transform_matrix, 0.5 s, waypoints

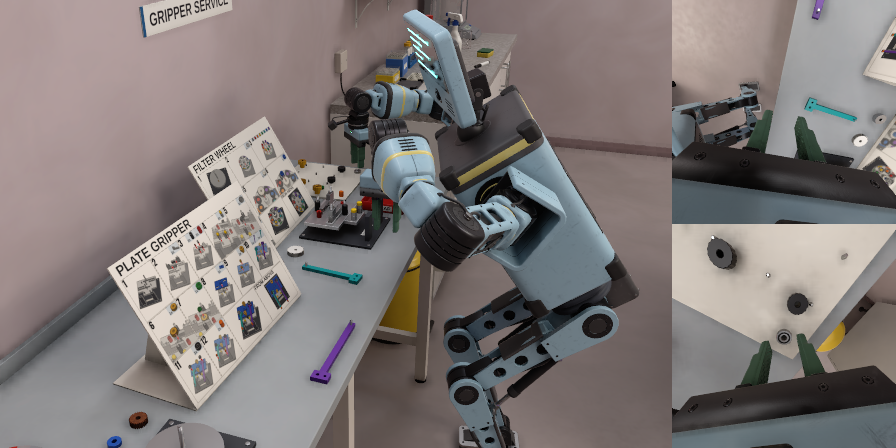R 466 -446 46, 1 0 -100, 51 -86 1, 36. L 350 270 172, -1 1 -100, 97 -24 -1, 32. Base. Camera 321 1596 828, 10 -89 -44, -99 -10 -1
right matrix: 0.860 0.511 0.006 0.466 0.511 -0.860 -0.003 -0.446 0.003 0.005 -1.000 0.046; gripper: 0.036
left matrix: 0.242 0.970 -0.006 0.350 0.970 -0.242 0.007 0.270 0.005 -0.007 -1.000 0.172; gripper: 0.032
base: 0.000 0.000 0.000

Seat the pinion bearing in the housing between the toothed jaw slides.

right matrix: 0.859 0.513 0.007 0.466 0.513 -0.859 0.001 -0.445 0.007 0.003 -1.000 0.022
left matrix: 0.242 0.970 -0.008 0.351 0.970 -0.242 0.003 0.270 0.001 -0.009 -1.000 0.172
base: 0.000 0.001 0.000
